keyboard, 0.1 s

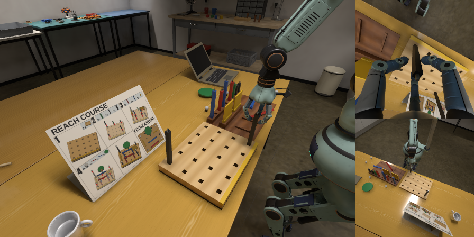R 322 466 655, 0 100 -2, -60 -2 -80, 33, tips 0 -24 146, 21 12 147, -21 12 147. Base. Camera 1373, -1 58 81, 100 1 0

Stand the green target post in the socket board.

> r21 w2
